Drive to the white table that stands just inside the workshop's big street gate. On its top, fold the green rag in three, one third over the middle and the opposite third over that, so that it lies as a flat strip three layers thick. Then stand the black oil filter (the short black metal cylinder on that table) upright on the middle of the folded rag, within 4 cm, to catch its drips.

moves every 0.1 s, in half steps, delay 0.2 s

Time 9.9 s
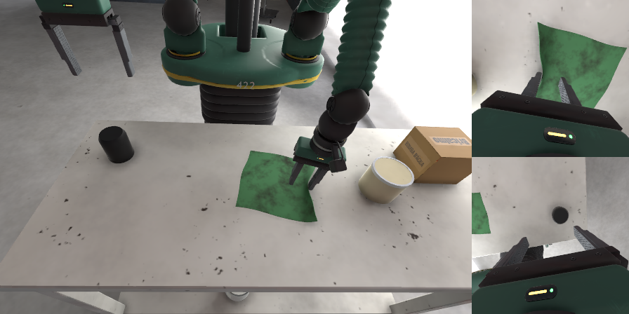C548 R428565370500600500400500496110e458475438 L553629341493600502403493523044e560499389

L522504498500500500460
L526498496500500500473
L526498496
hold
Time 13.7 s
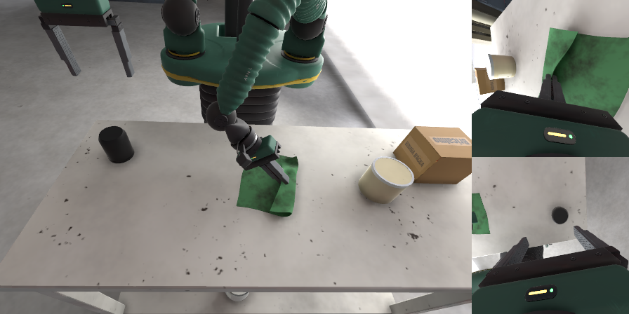C548 R427565370500600500400500496110e458475439 L543628343569571484431571517002e530515384

hold
hold
hold
L502498504
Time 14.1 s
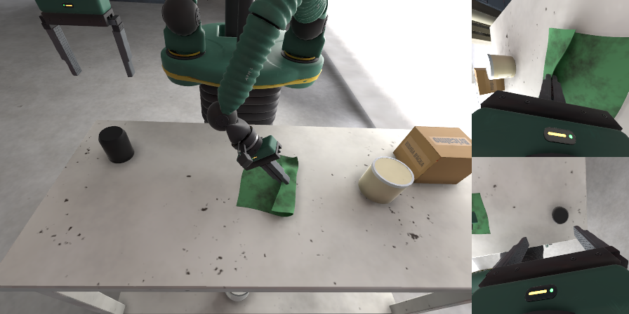C548 R427565370500600500400500496110e458475439 L543628343569571484431571517002e530515384

hold
hold
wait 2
L508492500500500500514
L510486500
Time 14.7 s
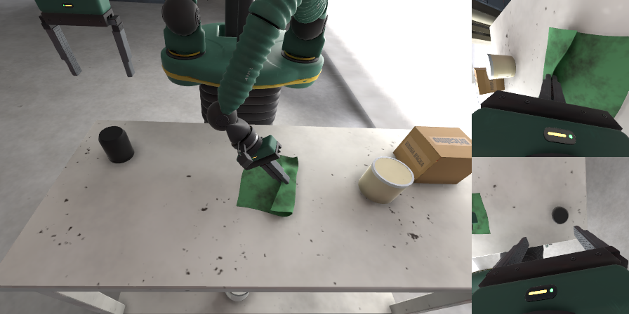C548 R427565370500600500400500496110e458475438 L543628343569571484431570517002e530515384

L498476502
L480468508500500502508
L464462512502500510500
L454460513504500522506
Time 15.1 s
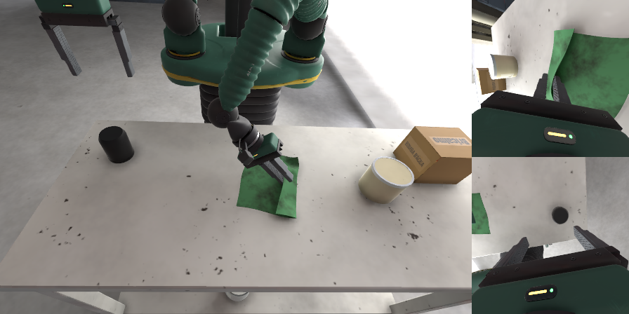C548 R427565370500600500400500496110e458475438 L542624344568571484431570517024e531512385

L446468515506498530500
L442482517510498532507
L440492517510500534500
L442496515510500536506
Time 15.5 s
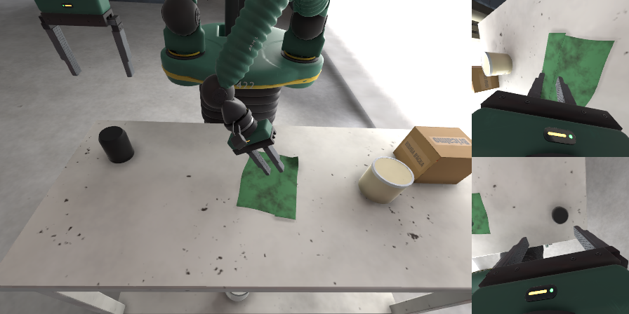C548 R427565370500600500400500496110e458475438 L531618346554583487419555519037e536504389

L450498515510500536500
L456504513510500536500
L460518513508500534500
L462530512508500534500
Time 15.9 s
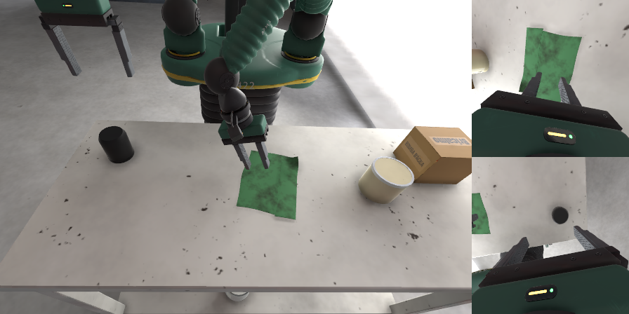C548 R427565370500600500400500496110e458475438 L519618349531595493408532522043e543500390

L472542508508500532500
L486544506508498528500
L496528504504498518500
L500510502502500508500
